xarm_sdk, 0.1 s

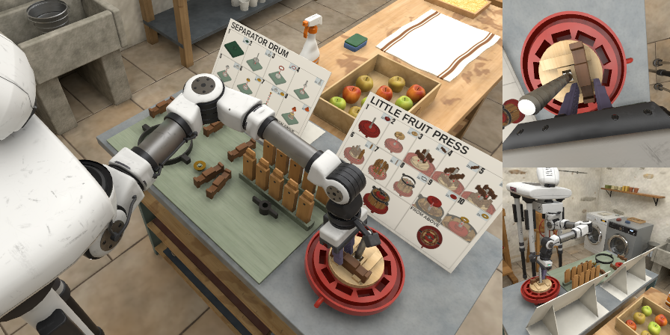R 637 -338 110, 0 -22 -98, -100 2 0, 27. Base. Camera 157 -489 931, 48 45 -75, 70 -71 2
arm.set_servo_cartesian([637.4, -337.8, 110.4, -179.7, -12.8, -91.5])
arm.set_gripper_position(211)
base.move(0.0, 0.0, 0.0)

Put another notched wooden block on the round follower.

arm.set_servo_cartesian([637.4, -337.8, 116.4, -179.7, -12.8, -91.5])
arm.set_gripper_position(265)
base.move(-0.1, -0.1, 0.0)
